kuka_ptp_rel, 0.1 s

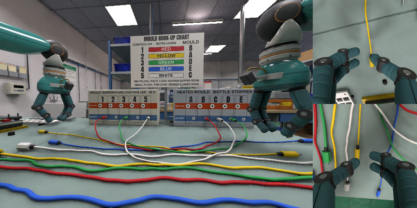R joints 107 86 -67 123 99 -92 53, 439 -257 60, 1 -5 -100, 99 16 1, 17, tips 0 -17 145, 12 16 147, -12 16 146. L joints 107 89 -74 93 97 -90 12, 538 400 59, 2 5 -100, -96 29 0, 18, tips 0 18 145, 12 -17 147, -12 -17 147. Torso joints 357. Base. Camera 182 6 127, 100 6 -5, 6 -100 0

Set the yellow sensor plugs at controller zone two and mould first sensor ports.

R: PTP_REL {A1 -0.28, A2 0.27, A3 -0.11, A4 1.11, A5 -0.68, A6 0.39, A7 1.63}
R: GRIP(16.5)
L: PTP_REL {A1 -0.51, A2 0.42, A3 -0.04, A4 -0.43, A5 0.09, A6 0.23, A7 -0.16}
L: GRIP(18.6)
